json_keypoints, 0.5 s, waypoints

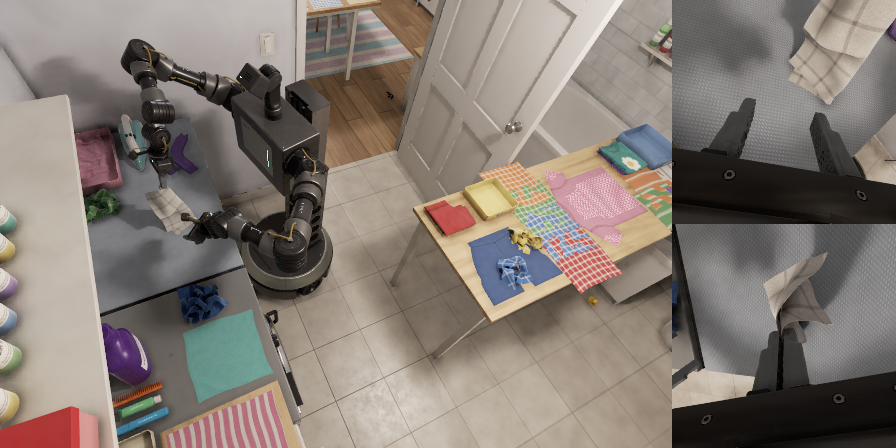R 501 -86 1063, 25 20 -95, -6 -97 -22, 2. L 507 116 1001, 28 -64 -71, -88 -47 9, 55. Base. Camera 675 984 2238, -42 -38 -83, -77 64 9
{"right": {"points": [471.9, -109.9, 1177.1, 502.2, -75.6, 1065.5, 500.8, -97.2, 1060.7]}, "left": {"points": [474.2, 193.3, 1087.0, 474.3, 98.3, 1004.7, 540.3, 133.6, 998.2]}, "base": [0.0, 0.0, 0.000]}

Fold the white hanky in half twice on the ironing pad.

{"right": {"points": [478.8, -109.8, 1204.4, 509.7, -74.2, 1093.4, 516.6, -96.0, 1090.8]}, "left": {"points": [482.1, 208.3, 1090.4, 474.5, 104.6, 1017.0, 552.4, 138.0, 1010.9]}}
